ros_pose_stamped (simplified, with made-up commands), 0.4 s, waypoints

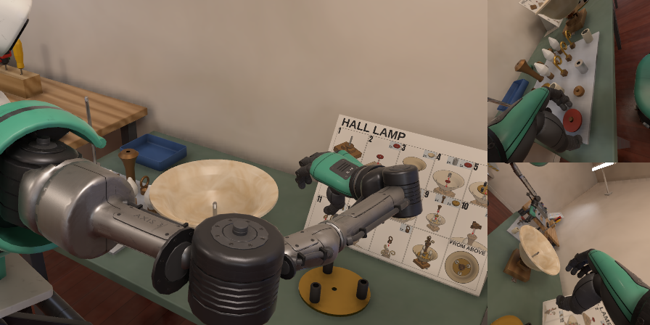R 491 -339 994, 34 47 -82, 0 87 50, 50, tips 15 14 125, 21 79 125, 5 79 125, -13 80 121, -27 81 110. L 287 404 748, 0 0 -100, -74 67 0, 58, tips 15 -10 125, 23 -83 125, 6 -83 125, -10 -41 66, -21 -39 59. Base. Camera -200 -813 1504, 64 61 -47, 69 -72 1
right_pose: {position: {x: 0.4911, y: -0.3392, z: 0.9942}, orientation: {x: 0.046, y: 0.952, z: 0.253, w: 0.169}}
right_gripper: {position: 0.0501}
right_thumb: {thumb_x: 0.0148, thumb_y: 0.0140, thumb_z: 0.1247}
right_index: {index_x: 0.0206, index_y: 0.0791, index_z: 0.1252}
right_middle: {middle_x: 0.0045, middle_y: 0.0792, middle_z: 0.1253}
right_ring: {ring_x: -0.0126, ring_y: 0.0797, ring_z: 0.1213}
right_little: {little_x: -0.0272, little_y: 0.0813, little_z: 0.1097}
left_pose: {position: {x: 0.2875, y: 0.4043, z: 0.7481}, orientation: {x: -0.403, y: 0.915, z: 0.001, w: 0.003}}
left_gripper: {position: 0.0579}
left_thumb: {thumb_x: 0.0150, thumb_y: -0.0102, thumb_z: 0.1246}
left_index: {index_x: 0.0234, index_y: -0.0828, index_z: 0.1253}
left_middle: {middle_x: 0.0061, middle_y: -0.0833, middle_z: 0.1254}
left_ring: {ring_x: -0.0100, ring_y: -0.0406, ring_z: 0.0656}
left_little: {little_x: -0.0210, little_y: -0.0386, little_z: 0.0595}
base: {forward: 0.0000, left: 0.0000, turn_left: 0.000}

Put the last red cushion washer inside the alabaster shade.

right_pose: {position: {x: 0.4912, y: -0.3393, z: 0.9940}, orientation: {x: 0.046, y: 0.952, z: 0.253, w: 0.168}}
right_gripper: {position: 0.0502}
right_thumb: {thumb_x: 0.0148, thumb_y: 0.0141, thumb_z: 0.1247}
right_index: {index_x: 0.0206, index_y: 0.0792, index_z: 0.1252}
right_middle: {middle_x: 0.0045, middle_y: 0.0794, middle_z: 0.1253}
right_little: {little_x: -0.0271, little_y: 0.0815, little_z: 0.1096}
left_pose: {position: {x: 0.2874, y: 0.4042, z: 0.7481}, orientation: {x: -0.403, y: 0.915, z: 0.001, w: 0.003}}
left_gripper: {position: 0.0424}
left_thumb: {thumb_x: 0.0151, thumb_y: -0.0181, thumb_z: 0.1247}
left_index: {index_x: 0.0234, index_y: -0.0743, index_z: 0.1253}
left_middle: {middle_x: 0.0061, middle_y: -0.0746, middle_z: 0.1255}
left_ring: {ring_x: -0.0101, ring_y: -0.0403, ring_z: 0.0660}
left_little: {little_x: -0.0206, little_y: -0.0386, little_z: 0.0595}
base: {forward: -0.0001, left: 0.0002, turn_left: 0.000}
